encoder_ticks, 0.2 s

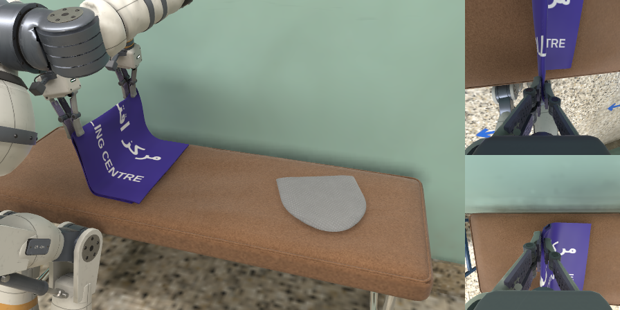R joints 135 18 63 92 -88 -59 74, 506 -47 179, 19 8 -98, 0 -100 -8, 4. L joints 125 13 76 130 81 64 -63, 245 -39 178, -8 -23 -97, 0 -97 23, 4. Torso joints 269. Camera -561 -698 664, 82 26 -50, 30 -95 -1
3588,2256,2765,3096,1048,1375,2885,4,3472,2200,2909,3522,2964,2777,1329,4,269

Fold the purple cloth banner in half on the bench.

3528,2179,2756,3058,958,1415,2979,2,3424,2279,2831,3578,2837,2767,1338,2,268
